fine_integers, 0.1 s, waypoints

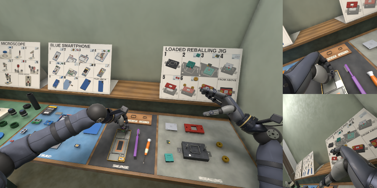R 589 -198 1008, 13 99 -6, 90 -10 42, 96, tips 15 -12 123, 21 106 124, 4 106 125, -13 107 122, -28 104 102. L 570 149 823, 1 -34 -94, -100 -3 1, 3, tips 15 -33 124, 16 -58 126, 6 -44 64, -10 -41 57, -21 -41 52. Base. Camera 138 12 1325, 82 11 -56, 14 -99 0
58921,-19818,100783,-11307,-15312,-15709,9600,1495,-1196,12309,2111,10564,12424,395,10618,12530,-1255,10668,12163,-2814,10436,10223,57037,14935,82309,20661,-19957,3598,300,1453,-3326,12450,1588,-5825,12601,637,-4427,6382,-959,-4147,5750,-2141,-4092,5176,0,0,0

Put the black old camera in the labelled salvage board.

58929,-19815,100767,-11309,-15315,-15710,9600,1493,-1193,12310,2112,10562,12425,394,10616,12531,-1256,10666,12164,-2814,10435,10224,60775,16868,83090,20649,-20110,3667,44,1554,-4275,12214,1743,-4834,12259,630,-4419,6342,-1010,-4196,5711,-2092,-4058,5213,66,1,0
